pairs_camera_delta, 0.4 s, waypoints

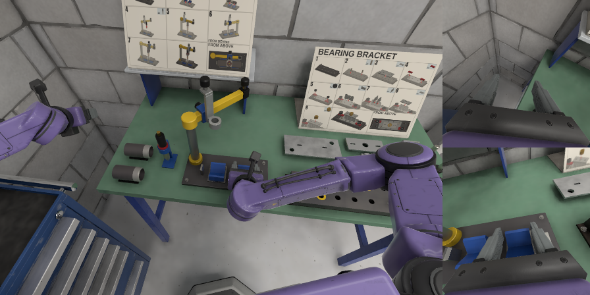R 79 66 703, 10 -29 95, 99 10 -7, 58. L -437 -99 661, -21 -23 95, 96 -21 16, 70. Base. Head -11 52. Camera 643, 0 -61 -79

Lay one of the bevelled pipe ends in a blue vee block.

R: position x=-88 y=-14 z=-49 rotation rx=-1.0 ry=-9.3 rz=-20.0 grip=+3 | L: position x=+0 y=+0 z=+0 | base forward=+0 left=+0 turn_left=+0.0
